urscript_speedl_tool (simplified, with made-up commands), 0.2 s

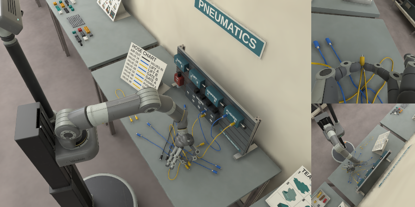R 157 1465 779, 15 69 -71, -93 -13 -33, 6, tips 0 -19 158, 30 116 164, 0 11 160, -30 119 162. Base. Camera 1515, -2 76 64, 100 2 0

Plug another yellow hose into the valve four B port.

speedl(in_tool([0.005, 0.004, -0.006, 0.00, 0.00, 0.00]), a=5)
rq_move(255)
set_thumb([0.000, 0.005, 0.000])
set_index([0.000, -0.012, 0.004])
set_middle([0.000, -0.011, -0.005])
set_ring([0.000, -0.010, 0.008])
set_base([0.000, 0.000, 0.00])
